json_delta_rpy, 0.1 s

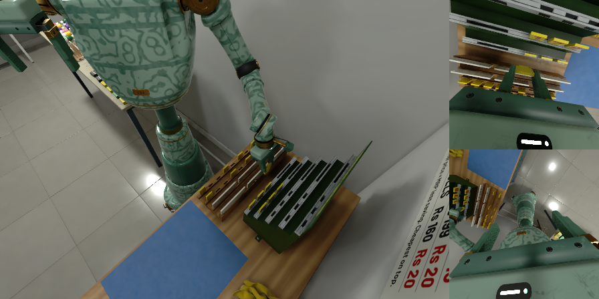R 342 -65 714, 0 0 -100, 0 -100 0, 110. L 318 466 267, 16 18 -97, 74 -67 0, 35. Base. Camera 728 337 959, -57 -4 -82, -3 100 -3

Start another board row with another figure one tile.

{"left": {"position": {"x": 17.6, "y": 14.4, "z": 9.8}, "grip": 0.00}}
